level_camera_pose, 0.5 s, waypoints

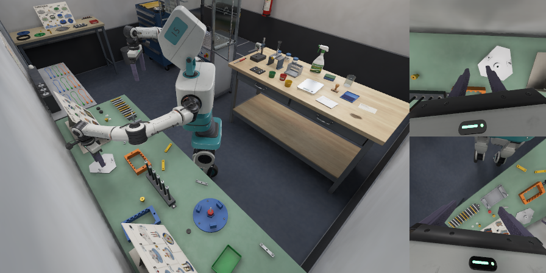R -423 699 1276, 0 100 0, -10 0 -100, 128. L -595 958 747, 0 100 0, -78 0 63, 50. Base. Camera 1935, 0 71 70, 100 0 0
R394675569500600500490500400128 L351739437500600500422500563050 B500500500

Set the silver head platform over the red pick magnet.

L352739436500600500422500563050 B505500435
